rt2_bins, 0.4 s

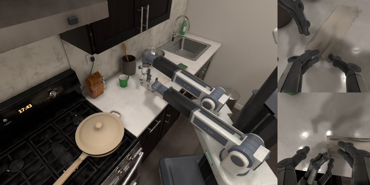R 424 -583 76, 3 23 -97, -72 -67 -17, 73, tips 0 -46 146, 12 45 147, -12 44 147. L 363 -531 36, -5 -67 -74, -92 32 -22, 22, tips 0 20 146, 12 -19 146, -12 -19 147. Camera 610 447 952, -9 -71 -69, -99 11 2

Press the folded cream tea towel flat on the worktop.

0 128 128 128 128 128 128 106 128 128 128 128 128 128 128 128 128 127 127 119 128 128 128 208 128 128 128 128 128 128 128 128 128
